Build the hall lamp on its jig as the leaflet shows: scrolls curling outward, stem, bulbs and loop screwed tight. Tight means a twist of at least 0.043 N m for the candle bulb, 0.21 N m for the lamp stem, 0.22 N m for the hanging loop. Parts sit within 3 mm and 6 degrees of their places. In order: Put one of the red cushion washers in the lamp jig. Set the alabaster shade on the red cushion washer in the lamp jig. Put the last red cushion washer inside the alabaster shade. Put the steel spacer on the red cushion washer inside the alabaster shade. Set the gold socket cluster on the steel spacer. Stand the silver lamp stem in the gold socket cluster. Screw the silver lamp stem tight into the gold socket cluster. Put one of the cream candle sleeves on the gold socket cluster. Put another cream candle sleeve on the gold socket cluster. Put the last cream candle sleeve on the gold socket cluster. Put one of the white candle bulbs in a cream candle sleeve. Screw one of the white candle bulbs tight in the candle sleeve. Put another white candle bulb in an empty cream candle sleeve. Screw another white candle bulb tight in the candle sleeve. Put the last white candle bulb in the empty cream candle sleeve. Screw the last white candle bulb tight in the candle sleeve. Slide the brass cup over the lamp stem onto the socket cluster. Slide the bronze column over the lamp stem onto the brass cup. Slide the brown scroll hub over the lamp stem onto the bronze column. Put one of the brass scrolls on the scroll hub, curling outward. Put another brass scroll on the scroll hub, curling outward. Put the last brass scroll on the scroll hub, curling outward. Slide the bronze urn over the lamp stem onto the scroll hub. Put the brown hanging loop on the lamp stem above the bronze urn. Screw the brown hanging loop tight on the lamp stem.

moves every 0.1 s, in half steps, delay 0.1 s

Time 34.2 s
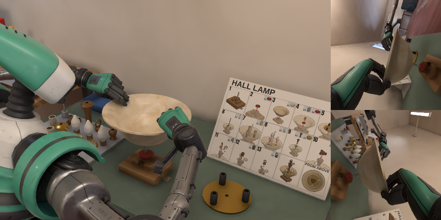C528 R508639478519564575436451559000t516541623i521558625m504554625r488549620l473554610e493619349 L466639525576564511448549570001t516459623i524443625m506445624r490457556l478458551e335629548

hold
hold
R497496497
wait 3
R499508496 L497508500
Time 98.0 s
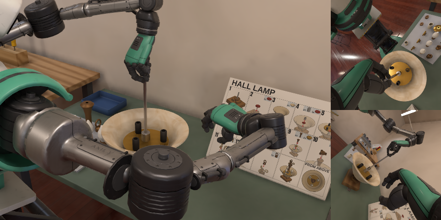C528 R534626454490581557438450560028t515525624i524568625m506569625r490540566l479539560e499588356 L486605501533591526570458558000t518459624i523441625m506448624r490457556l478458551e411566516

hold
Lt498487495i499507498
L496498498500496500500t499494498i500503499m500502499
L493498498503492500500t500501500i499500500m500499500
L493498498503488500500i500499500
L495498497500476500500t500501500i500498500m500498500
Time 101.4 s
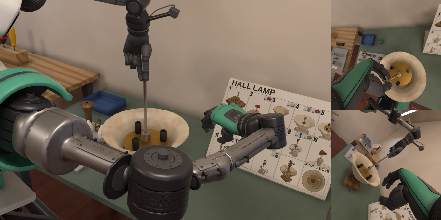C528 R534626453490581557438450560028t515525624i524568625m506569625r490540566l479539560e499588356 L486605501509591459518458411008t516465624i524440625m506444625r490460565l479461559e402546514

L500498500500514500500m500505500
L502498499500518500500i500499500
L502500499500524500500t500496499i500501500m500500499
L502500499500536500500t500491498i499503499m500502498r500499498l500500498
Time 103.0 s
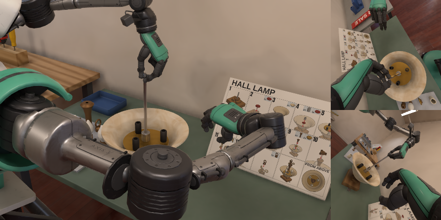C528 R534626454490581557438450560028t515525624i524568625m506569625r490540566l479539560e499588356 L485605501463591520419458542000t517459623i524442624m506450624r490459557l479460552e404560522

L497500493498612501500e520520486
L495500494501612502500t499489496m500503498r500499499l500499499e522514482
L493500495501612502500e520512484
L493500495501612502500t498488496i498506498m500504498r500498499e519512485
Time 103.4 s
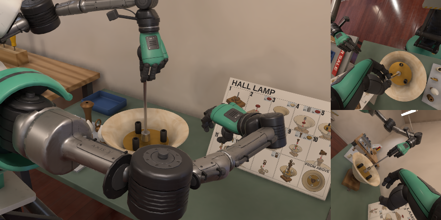C528 R534626454490581557438450560028t515525624i524568625m506569625r490540566l479539560e499588356 L486605501489590541476457587000t519459623i524442625m505451624r490458556l478459551e408564520

L493500495500612503500e516508485
L492498496500614503500e514508486
L492498499501614502500e507502492
L492498499501612502500e502490493
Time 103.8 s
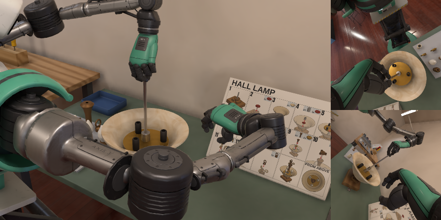C528 R535626454490581557438450560028t515525624i524568625m506569625r490540566l479539560e499589356 L486605501523591536548458577000t519458623i523442625m505452624r490457556l478458551e411567517

L491500502501608502500e497484497
L493498503501590502500e494486499
L493498503501566502500e497494503
L493498501501536502500
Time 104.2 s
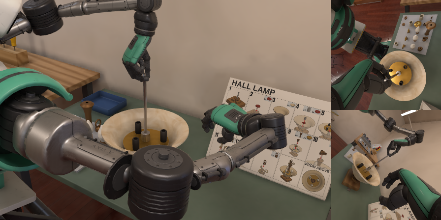C528 R535626453490581557438450560028t515525624i524568625m506569625r490540566l479539560e499588356 L486605501541590512586457526000t519458623i523442625m505452624r490457556l478458551e410564517

hold
hold
hold
L497498500500500500500
hold
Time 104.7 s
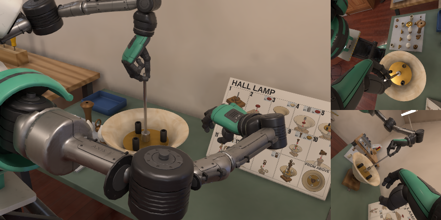C528 R535626453490581557438450560028t515525624i524568625m506569625r490540566l479539560e499588356 L486605501542590508589457517000t519458623i523442625m505452624r490457556l478458551e410564517

hold
hold
L494498499501496502500t497490496i499506498m500502498
L494498499501492502500t497496498i500503499m501497500r500501502l501501503
L493498498501486502500t496505500i500499500m501490501r500502506l501502507
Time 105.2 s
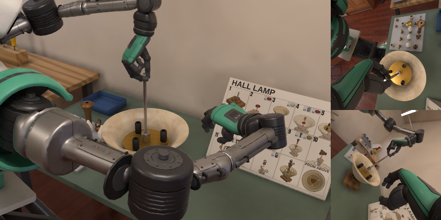C528 R535626453490581557438450560028t515525624i524568625m506569625r490540566l479539560e499588356 L486605501542590508589457518000t519458623i523442625m505452624r490457556l478458551e410564517

L493498498501476502500t496509501i500497500m501488502r500502506l500502505
L495498497501444502500t495508501m501487502l500501503
L499498496500410500500t497506501m500489503r500500502l500500502e502498499
L503500495500394500500t499502501m500496501r500500502
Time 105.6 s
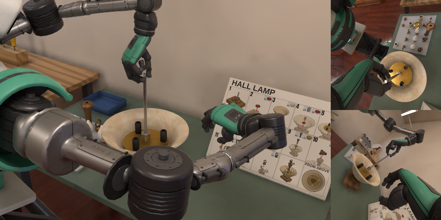C528 R534626453490581557438450560028t515525624i524568625m506569625r490540566l479539560e499588356 L485605501538591517583458537011t515466624i524440625m506441625r490459562l478461556e411565516

L505500496500392500500t501500500m500501500r500500502
L503500497500392500500r500500502l500500502e490494510
L502498499502392499500r500500502
L503496500502392499500l501500501e485484510
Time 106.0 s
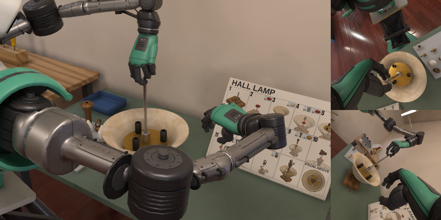C528 R534626453490581557438450560028t515525624i524568625m506569625r490540566l479539560e499588356 L485605501514591540532458585014t515468625i524439625m507438626r490459564l478461558e410564517

L504500502499392498500r500501501
L505498503499392498500r500501501
L505498503500390500500e479476509
L504498505500390500500
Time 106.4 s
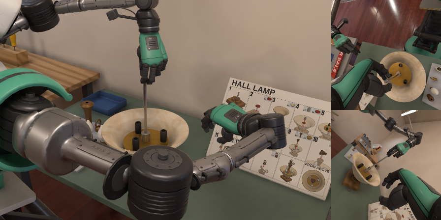C528 R534626453490581557438450560028t515525624i524568625m506569625r490540566l479539560e499588356 L485605501481591538461458582014t515467624i524439625m507438626r490460566l479461559e407562519

L504498505502392499500m500501500
L502500506502392499500e481472502
L502500506500392500500
L499500506499392498500e482464494
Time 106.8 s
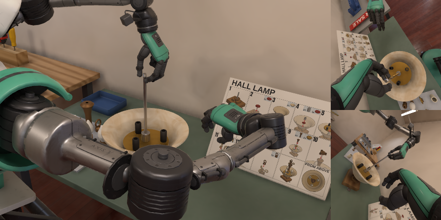C528 R534626453490581557438450560028t515525624i524568625m506569625r490540566l479539560e499588356 L486605501459590514414457528013t515467624i524439625m507439626r490460566l479461559e403556520

L499498506500392497500
L497498505502390499500
L497498505500390500500e495466478
L495500504500392500500
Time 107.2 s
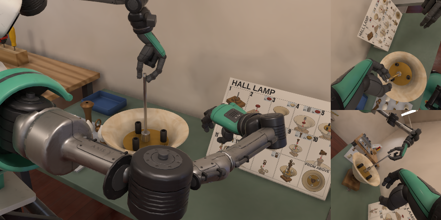C528 R534626453490581557438450560028t515525624i524568625m506569625r490540566l479539560e499588356 L486605501463591480420458458013t515467624i524439625m507439626r490460566l479461559e400549518

L494500502500392500500
L494500499501392502500e507478471
L496498501501394502500
L496498501500412500500
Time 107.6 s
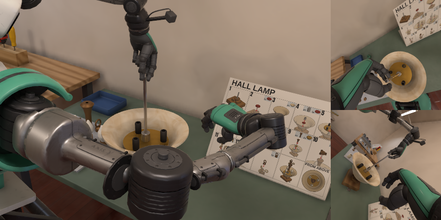C528 R534626453490581557438450560028t515525624i524568625m506569625r490540566l479539560e499588356 L485605501488591459475458413013t515467624i524439625m507439626r490460566l479461559e400543513

L496500501500436500500e505504496
L497500500500466500500
hold
hold
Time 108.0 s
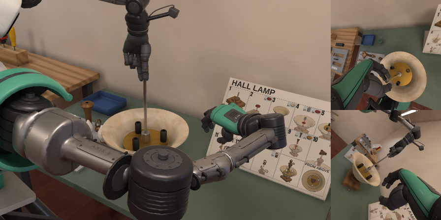C528 R534626453490581557438450560028t515525624i524568625m506569625r490540566l479539560e499588356 L485605501509591459519458411013t515467624i524439625m507439626r490460566l479461559e401543511

hold
hold
hold
L501500502500504500500t500495500i500504501m500506500
L501500502500508500500
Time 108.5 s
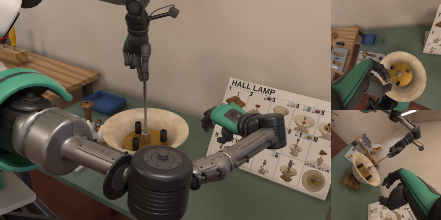C528 R534626453490581557438450560028t515525624i524568625m506569625r490540566l479539560e499588356 L485605501509591459519458411013t515467624i524439625m507439626r490460566l479461559e401543511

L501500502500510500500t500495500i500505500m500506500
L500500500500514500500t499500500i500507500m500502500
L502500499500518500500m500501499
L502500499500524500500t500492498i499504499m499504498r500500499
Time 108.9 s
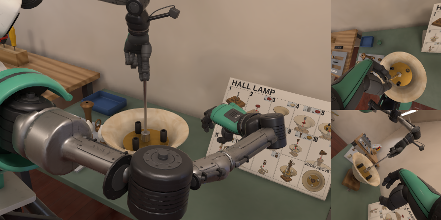C528 R534626453490581557438450560028t515525624i524568625m506569625r490540566l479539560e499588356 L486605501506591458512458410006t515465625i524443626m507444626r490460566l479461559e401543512

L502500499500536500500t501487496i498504497m499506497r500500497l500500497
L503500497500552500500t501486496i498504497m499507497
L504500499500578500500i498507497m500507497r500500497e495512517
L504498499500600500500r500500497l501499498
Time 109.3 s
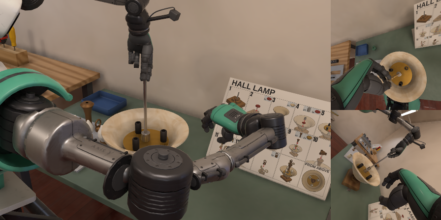C528 R534626453490581557438450560028t515525624i524568625m506569625r490540566l479539560e499588356 L486605501494591458488458410002t516462624i524444626m506446625r490460564l479461557e401545514

L504498499500610500500l501499498e496522524
L505500496497610500500r500500497l501499498
L503500495499612498500r500500497l500500498e504530520
L503500495500612500500l500500498
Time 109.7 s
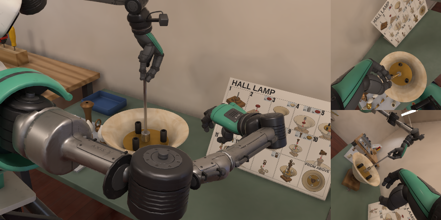C528 R534626453490581557438450560028t515525624i524568625m506569625r490540566l479539560e499588356 L486605501466591474429457444001t518462624i524444626m506447625r490460561l479460555e400550518

L501500494500612500500r500499497l500500498e510534512
L499500493500612500500l500499498
L498500494500612500500e518528501
L495500494498612501500
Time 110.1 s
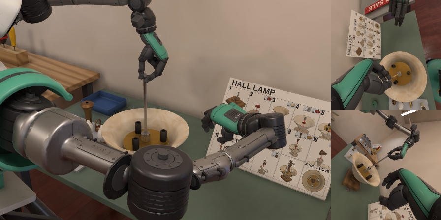C528 R534626453490581557438450560028t515525624i524568625m506569625r490540566l479539560e499588356 L486605501458591507411458515001t518462624i524444626m506448625r490459557l479459552e403557521

L494500492498612501500r500499499l500499499e516524495
L493500495498612501500e518520491
L493498495500612500500t499488496r499498499e521518488
L492498496500612500500t498489496e520514486
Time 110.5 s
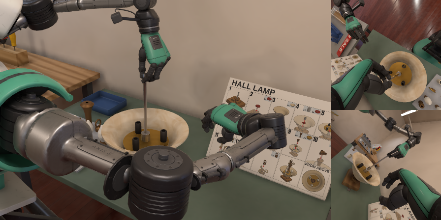C528 R535626454490581557438450560028t515525624i524568625m506569625r490540566l479539560e499589356 L486606501477591535451458576001t518461624i524444626m506448625r490458556l478458551e407562520

L492500499501612502500
L492500499501612502500
L491500502501612502500e508506491
L491498505500612500500e508502494
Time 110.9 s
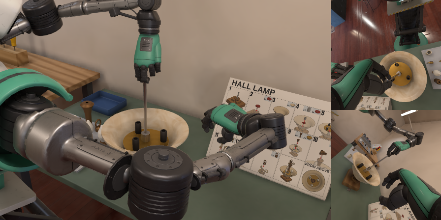C528 R535626453490581557438450560028t515525624i524568625m506569625r490540566l479539560e499588356 L486606501511590541523457588001t518462624i524444626m506448625r490457556l478458551e410565517

L492498506501612502500e503500495
L493498508501608502500e503502497
L495498507501588502500t499488496e497496500
L495498507500564500500t498489496m500504498
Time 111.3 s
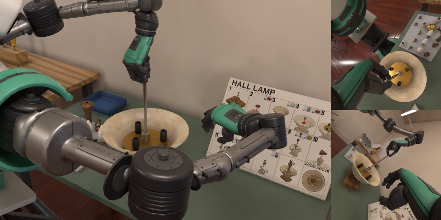C528 R535626453490581558438450560028t515525624i524568625m506569625r490540566l479539560e499588356 L486606501537591520580458543001t518462624i524444626m506448625r490457556l478458551e411566517

L497498505500534500500t498488496
Lt499486495i499508497m500505498
Lt499485494i498508497m500505497
L497498503502500499500t499484494i498509497m500506497
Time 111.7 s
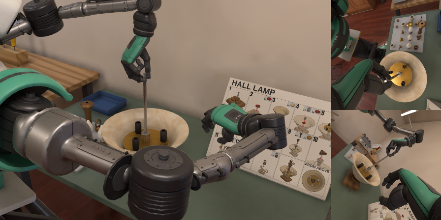C528 R535626453490581557438450560028t515525624i524568625m506569625r490540566l479539560e499588356 L485606501541591508589458518001t518462624i524444626m506448625r490457556l478458551e411565517

hold
hold
L498498501500500500500
hold
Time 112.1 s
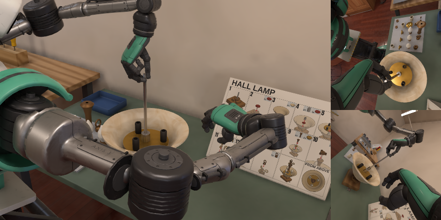C528 R535626453490581557438450560028t515525624i524568625m506569625r490540566l479539560e499588356 L485606501541591508589458517000t518462624i524445626m506448625r490457556l478458551e410565517

hold
hold
L498498501502494499500
L498498501502490499500t498488496i498506498m499503498r500500501l501501501e496490501
L498498501502486499500t497497498i499500498m500497499r500501504l501502505
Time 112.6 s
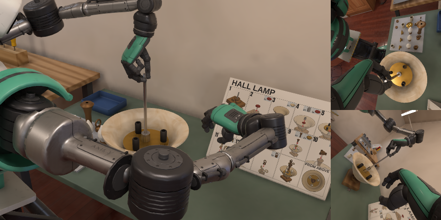C528 R535626453490581557438450560028t515525624i524568625m506569625r490540566l479539560e499588356 L485606501541591508589459517000t518462624i524445626m506448625r490457556l478458551e411565517

L498498501500476497500t497504500i500495500m500492501r500502508e496486498
L499498498500442497500t497505500i500494500m501491501r500501505l501502507
L500496497502408499500t497505500i500495500m501491501l500501504
L502500496500392500500t499503500m501493501r500500502l500501503e500496497
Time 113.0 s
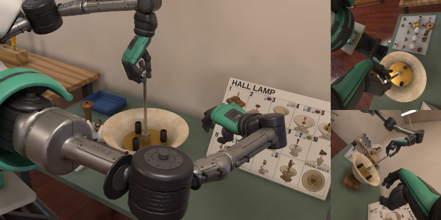C528 R535626453490581557438450560028t515525624i524568625m506569625r490540566l479539560e499588356 L485605501539591517583458536008t516465624i524441626m506443624r490459562l479460556e410563516

L505500496499390498500t500501500m500498500
L506498498499390498500i500501500m500501500r500500502
L506500498499392498500i500501500r500500502
L506500498500392500500
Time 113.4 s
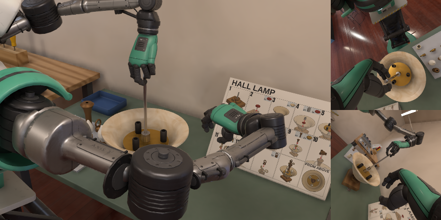C528 R534626454490581557438450560028t515525624i524568625m506569625r490540566l479539560e499588356 L485605501514591540532458585014t515468624i524439625m507438625r490459564l479461559e410563516

L506500501500392500500r500501501e483488511
L505500503502392499500
L505498503500392497500e477478513
L504498505500390497500
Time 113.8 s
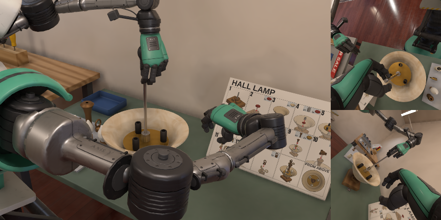C528 R534626453490581557438450560028t515525624i524568625m506569625r490540566l479539560e499588356 L486606501481590539461457582014t515468624i524439625m507438625r490460566l479461559e407561518

L504498505500390500500e480472504
L501500504500392500500
L501498504500392500500e477466498
L499498506500392497500
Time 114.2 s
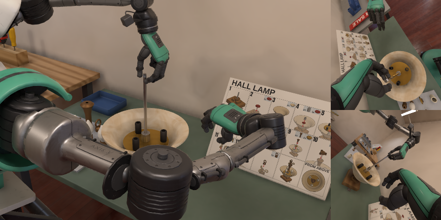C528 R534626453490581557438450560028t515525624i524568625m506569625r490540566l479539560e499588356 L486606501459590513414457528014t515468624i524439625m507439625r490460566l479461559e403556520

L497498505502392499500
L497498505500392500500e491464482
L498498504500390500500
L497500503500390500500
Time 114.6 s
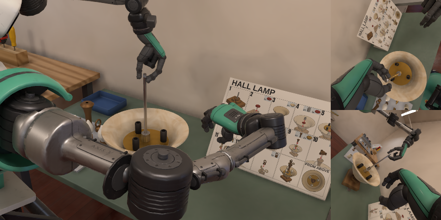C528 R534626453490581557438450560028t515525624i524568625m506569625r490540566l479539560e499588356 L485606501462591480420457458014t515468624i524439625m507439625r490460566l479461559e400548518

L496502501500392500500e503474472
L494500502500392500500
L496498501500394500500
L496498501501412502500
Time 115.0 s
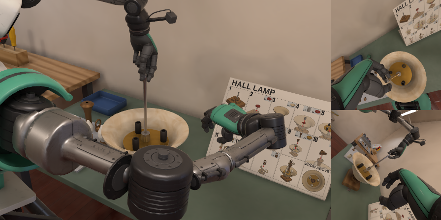C528 R534626454490581557438450560028t515525624i524568625m506569625r490540566l479539560e499588356 L486606501489590459475457413013t515468624i524439625m507439625r490460566l479461559e400543512

L496498501501436502500e508510501
L497500500500466500500
hold
hold
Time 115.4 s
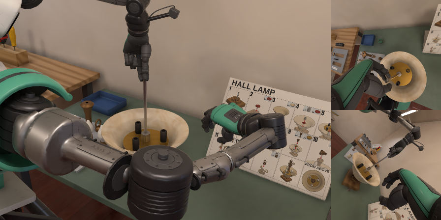C528 R534626453490581557438450560028t515525624i524568625m506569625r490540566l479539560e499588356 L486606501509591459519458411013t515468624i524439625m507439625r490460566l479461559e401543511

hold
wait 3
L499500498
hold
hold
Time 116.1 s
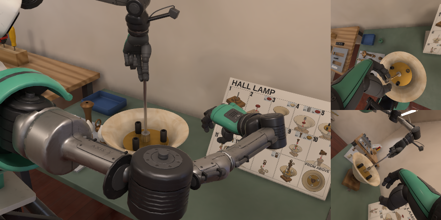C528 R534626454490581557438450560028t515525624i524568625m506569625r490540566l479539560e499588356 L486606501509591459519458411013t515468624i524439625m507439625r490460566l479461559e402543511

hold
L503500500500504500500t500496500i500504500m500505500
L504500502500508500500
L503498500500510500500t500496500i500504500m500505500
L502498499500512500500t500496500i500505500m500499500
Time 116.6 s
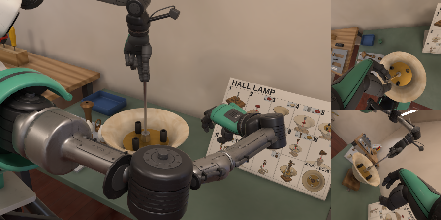C528 R534626453490581557438450560028t515525624i524568625m506569625r490540566l479539560e499588356 L486606501508591459517458411008t515465624i524442625m507441625r490460566l479461559e402544511

L502498499500518500500t500501500i500505500
L502500499500524500500t500495498i499502499m499504498
L503500500500536500500t501491497i498503498m499507498r500500497l501500498
L503500500500552500500t501492497
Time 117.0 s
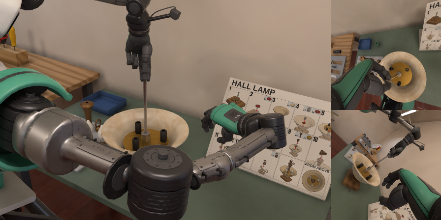C528 R534626453490581557438450560028t515525624i524568625m506569625r490540566l479539560e499588356 L486606501502591458505458409006t515464624i524445626m506441625r490460566l479461559e402544512

L503498497500578500500t501491497r500500497l501499497e493510516
L503498497500600500500t500490497i499504498m500506497r500500497l501500497
L505498496499610498500t500491497e493520523
L505498496499612498500r500500497l500500498
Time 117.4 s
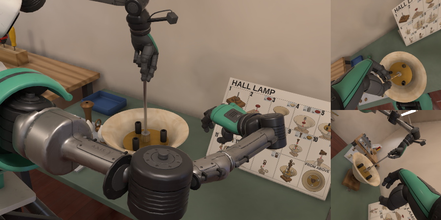C528 R534626453490581557438450560028t515525624i524568625m506569625r490540566l479539560e499588356 L486606501479591463457458420003t517462623i523444625m506443626r490460562l479461556e401547516

L505498496499612498500r500499497l500500498
L502498496500612500500e507530515
L502498496500612500500r500499497l500499498
L501500494500612500500t497490497
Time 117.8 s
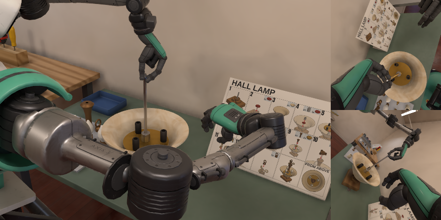C528 R534626453490581557438450560028t515525624i524568625m506569625r490540566l479539560e499588356 L486606501459591490412458478002t519461623i523443625m506445624r490460559l479461554e401553520

L499498496497610500500t497489496i499506498m500505498r500499498e517530502
L497498497498610501500t497488496i499507498l500499499
L496498495500612500500r500499499
L496500495500612500500r500499499l500499499e520520489
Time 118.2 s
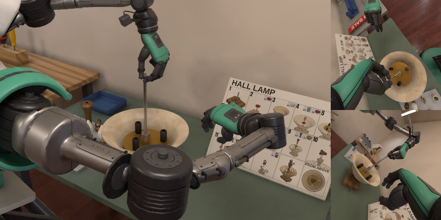C528 R534626453490581557437450560028t515525624i524568625m506569625r490540566l479539560e499588356 L486606501464591523424457549000t520460623i523443625m506446624r490459557l478460552e405560521

L495500497498612501500
L493498498500612503500
L493500498501614502500e519510485
L493500498501614502500
